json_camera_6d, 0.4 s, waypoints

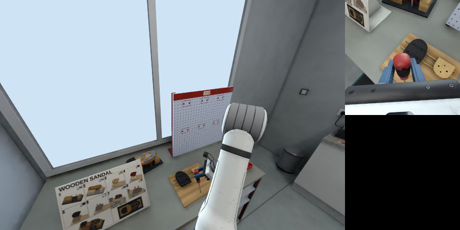R 153 367 729, -63 56 54, 36 -41 84, 33. Base. Camera 843, 0 -90 -43
{"arm": {"position": [0.153, 0.367, 0.729], "rotation": [-0.691, -0.721, -0.055, 0.359, -0.408, 0.839], "gripper": 0.033}, "base": [0.000, 0.000, 0.000]}

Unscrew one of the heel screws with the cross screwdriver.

{"arm": {"position": [0.154, 0.371, 0.733], "rotation": [-0.534, -0.833, -0.146, 0.397, -0.400, 0.826], "gripper": 0.030}, "base": [0.000, 0.000, 0.000]}
